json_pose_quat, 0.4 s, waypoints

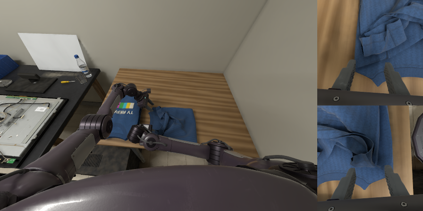R 367 14 60, 27 -30 -91, -93 16 -33, 48. L 583 5 59, -9 -56 -83, -98 17 0, 48. Base. Head -5 54. Camera 130 -5 706, 58 -5 -81, -9 -100 0
{"right": {"position": [0.367, 0.014, 0.060], "rotation": [0.011, -0.612, 0.763, -0.207], "gripper": 0.048}, "left": {"position": [0.583, 0.005, 0.059], "rotation": [0.225, 0.614, -0.732, 0.191], "gripper": 0.048}, "base": [0.000, 0.000, 0.000], "head": [-0.088, 0.943]}

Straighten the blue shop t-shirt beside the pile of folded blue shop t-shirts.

{"right": {"position": [0.358, 0.004, 0.213], "rotation": [0.110, -0.631, 0.756, -0.135]}, "left": {"position": [0.594, 0.018, 0.211], "rotation": [0.146, 0.629, -0.754, 0.123]}}
